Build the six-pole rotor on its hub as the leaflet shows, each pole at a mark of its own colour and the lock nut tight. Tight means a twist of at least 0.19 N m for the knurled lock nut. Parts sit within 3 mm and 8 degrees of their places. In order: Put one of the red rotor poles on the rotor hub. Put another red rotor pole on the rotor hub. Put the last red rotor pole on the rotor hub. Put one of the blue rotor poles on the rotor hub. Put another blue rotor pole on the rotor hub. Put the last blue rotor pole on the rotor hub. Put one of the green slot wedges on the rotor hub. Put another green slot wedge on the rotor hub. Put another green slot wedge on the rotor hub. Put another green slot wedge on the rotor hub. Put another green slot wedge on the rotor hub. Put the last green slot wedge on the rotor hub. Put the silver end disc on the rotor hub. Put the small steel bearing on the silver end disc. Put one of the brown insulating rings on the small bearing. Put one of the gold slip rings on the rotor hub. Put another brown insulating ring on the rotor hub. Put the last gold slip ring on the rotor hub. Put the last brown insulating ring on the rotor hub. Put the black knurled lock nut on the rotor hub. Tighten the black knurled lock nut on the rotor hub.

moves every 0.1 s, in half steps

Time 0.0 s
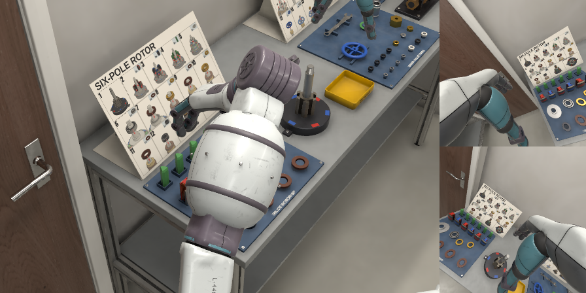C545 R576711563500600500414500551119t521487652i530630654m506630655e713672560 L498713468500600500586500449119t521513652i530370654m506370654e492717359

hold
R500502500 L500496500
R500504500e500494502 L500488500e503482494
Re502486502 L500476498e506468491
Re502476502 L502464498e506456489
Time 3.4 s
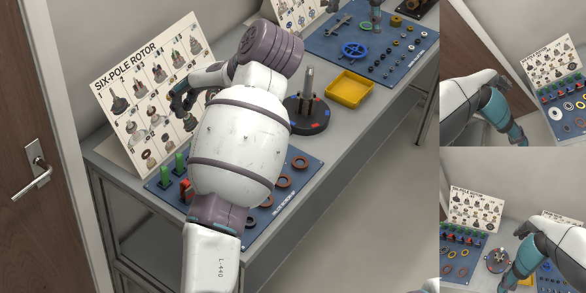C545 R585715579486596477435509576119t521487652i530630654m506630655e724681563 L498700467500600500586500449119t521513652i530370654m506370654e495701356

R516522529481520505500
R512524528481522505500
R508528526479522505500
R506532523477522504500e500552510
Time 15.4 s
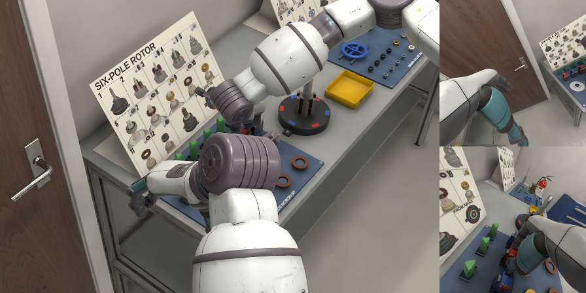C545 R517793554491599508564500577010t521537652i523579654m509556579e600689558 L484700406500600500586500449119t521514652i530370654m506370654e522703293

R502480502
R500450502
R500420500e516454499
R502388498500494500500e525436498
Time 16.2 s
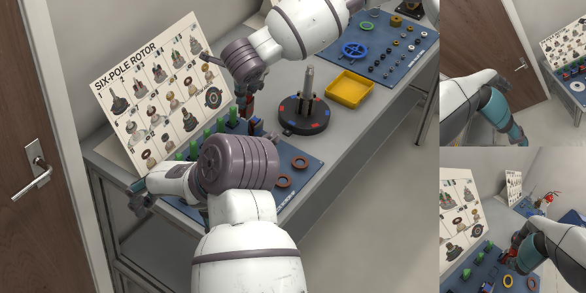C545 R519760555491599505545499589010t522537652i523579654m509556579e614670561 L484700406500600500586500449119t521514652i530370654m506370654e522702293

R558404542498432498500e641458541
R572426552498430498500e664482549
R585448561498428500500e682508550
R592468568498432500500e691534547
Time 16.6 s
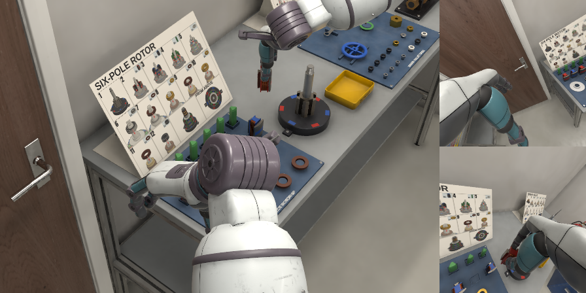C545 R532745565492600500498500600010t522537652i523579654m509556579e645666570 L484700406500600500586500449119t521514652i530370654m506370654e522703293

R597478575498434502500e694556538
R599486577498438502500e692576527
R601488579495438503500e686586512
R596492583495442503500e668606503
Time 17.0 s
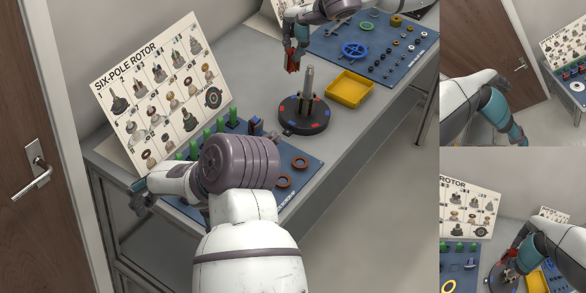C545 R551741579493600496455501590010t522537652i523579654m509556579e682679576 L484700406500600500586500449119t521514652i530370654m506370654e522703293

R593494586497446506500e645622495
R586514581497452504500e621620489
R576534571497456504500
R549562545498470502500
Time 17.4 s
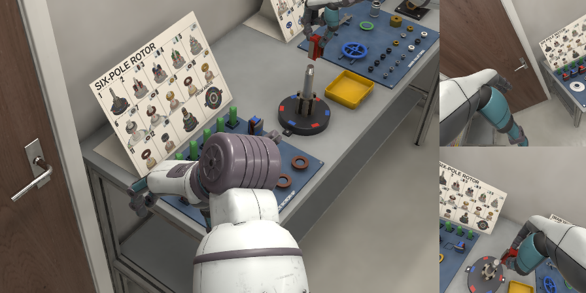C545 R568744595493599491427501569010t522537652i523579654m509556579e706700575 L484700406500600500586500449119t521514652i530370654m506370654e522703293

R521578520
R500590498
R493592491
R495580493
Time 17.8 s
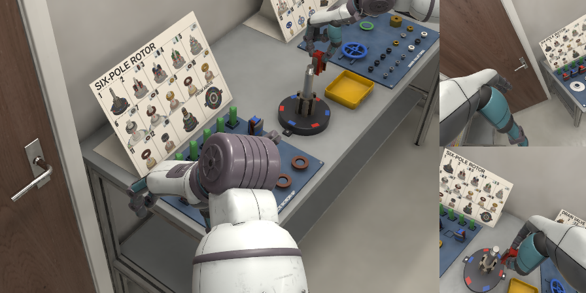C545 R570761597493599490424501564010t522537652i523579654m509556579e710705574 L484700406500600500586500449119t521514652i530370654m506370654e522703293

R499564496
R500536498
hold
hold
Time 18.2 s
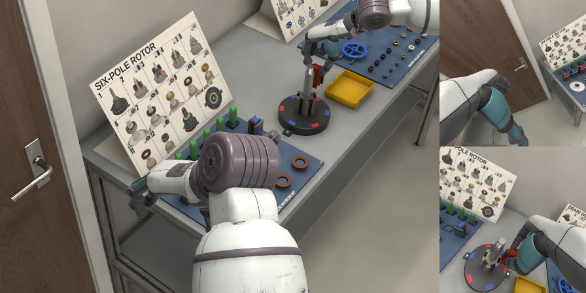C545 R570770597493599490424501565010t522537652i523579654m509556579e709707574 L484700406500600500586500449119t521514652i530370654m506370654e522703293

hold
R500498500
R502500500
R502504500502500500500
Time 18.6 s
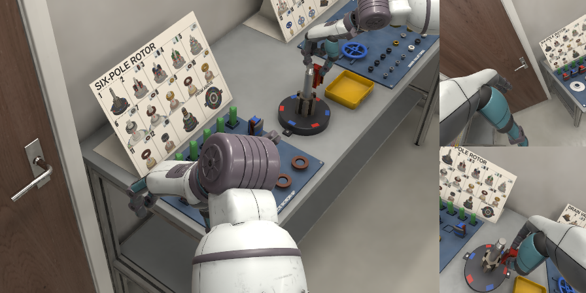C545 R570770596493599490424501565010t522537652i523579654m509556579e709707574 L484700406500600500586500449119t521514652i530370654m506370654e522703293

R502508498504500501500
R500510498506500501500
R499508496
R497506495
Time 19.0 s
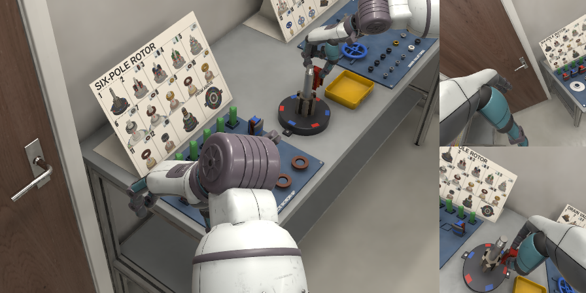C545 R570772597492599493424499565010t522537652i523579654m509556579e709707574 L484700406500600500586500449119t521514652i530370654m506370654e522703293

R499508496
R500510498
R500510498
R500510498
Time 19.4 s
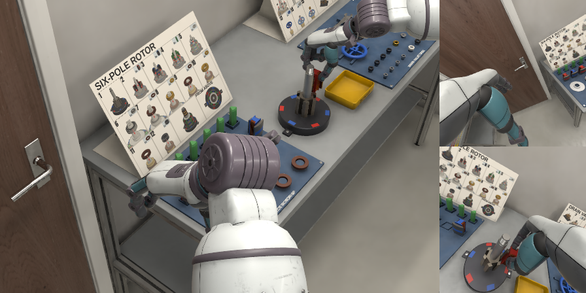C545 R570775596492599493424499565010t522537652i523579654m509556579e709708574 L484700406500600500586500449119t521514652i530370654m506370654e522703293

R500510498e498496502
R502510500e500496502
Re500496500
hold
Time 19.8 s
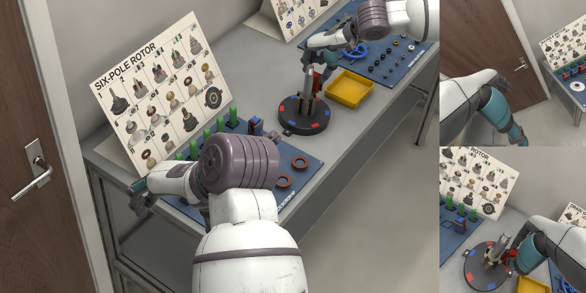C545 R570777596492599493424499565010t522537652i523579654m509556579e709707574 L484700406500600500586500449119t521514652i530370654m506370654e522703293

hold
hold
R500512498
R500528500
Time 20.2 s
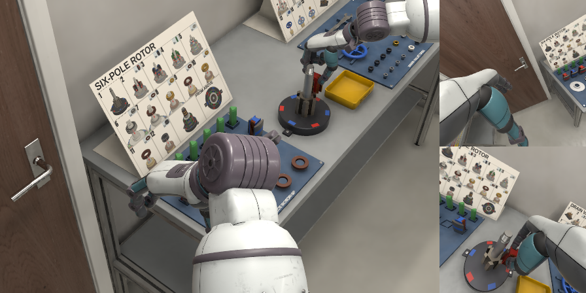C545 R570778596492599493424499565010t522537652i523579654m509556579e709707574 L484700406500600500586500449119t521514652i530370654m506370654e522702293

R500540500
R500540502t502516495i502484495
R500532500t501506499i501495499
R500520502t500499500i500501500
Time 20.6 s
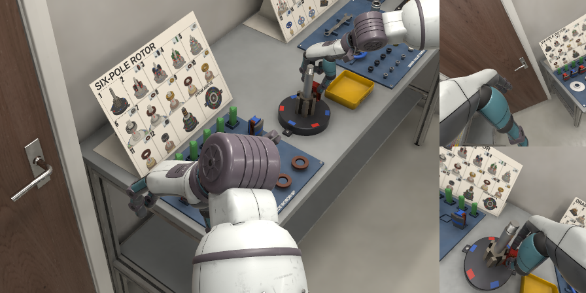C545 R570786596493599493424499565011t521536653i523579654m509556579e708708575 L484700406500600500586500449119t521514652i530370654m506370654e522703293

R498510500
R498504500i500501500
Rt501500500
Rt500498500i499503500
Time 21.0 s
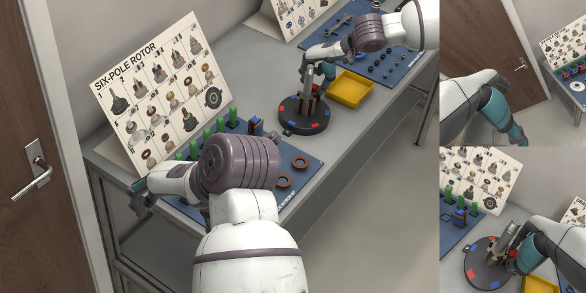C545 R570787596492599493424498565013t521535653i523580654m509556579e707708575 L484700406500600500586500449119t521514652i530370654m506370654e522702293

Rt500497500i499504500
R500502500t500497500
Rm500499503
Rt500498500i500501500m500498508
